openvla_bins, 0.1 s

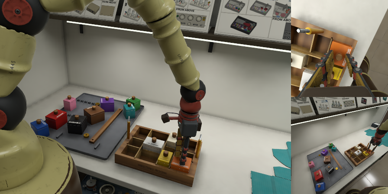R 138 225 878, -6 89 45, 2 45 -89, 34. Base. Camera 1545, 6 -89 -45

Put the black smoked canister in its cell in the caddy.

126 120 125 128 128 128 65 128 128 128
